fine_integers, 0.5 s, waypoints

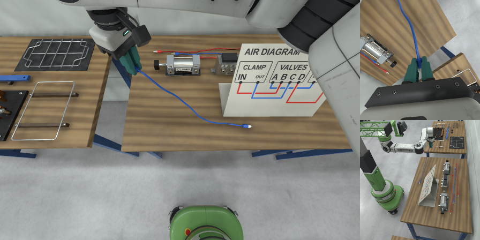R 772 327 1141, -1 0 -100, -86 51 0, 14. Base. Head 0 69. Camera 498 195 1432, 36 0 -93, 0 -100 0
77223,32667,114137,15459,-27259,-6,1355,0,0,0,0,12013

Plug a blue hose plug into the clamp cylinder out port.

82034,34617,113151,11560,-29185,-13,44,-13,5,-1,1,12011
